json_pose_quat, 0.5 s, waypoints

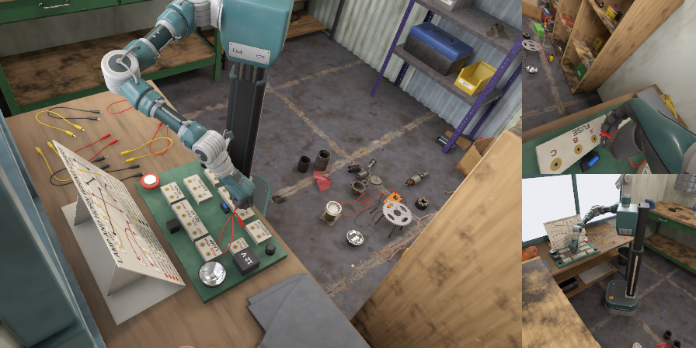R 494 102 854, 4 -1 -100, 16 99 0, 6, tips 15 35 124, 23 56 125, 7 57 125, -10 43 56, -22 42 51. Base. Camera 1211 182 1791, -67 -3 -74, -19 97 14
{"arm": {"position": [0.494, 0.102, 0.854], "rotation": [0.018, 0.081, 0.997, -0.002], "gripper": 0.006, "thumb": [0.015, 0.035, 0.124], "index": [0.023, 0.056, 0.125], "middle": [0.007, 0.057, 0.125], "ring": [-0.010, 0.043, 0.056], "little": [-0.022, 0.042, 0.051]}, "base": [0.000, 0.000, 0.000]}

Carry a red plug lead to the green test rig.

{"arm": {"position": [0.404, 0.146, 0.837], "rotation": [0.039, 0.353, 0.935, -0.013], "gripper": 0.000, "thumb": [0.016, 0.053, 0.118], "index": [0.022, 0.048, 0.122], "middle": [0.006, 0.048, 0.121]}}
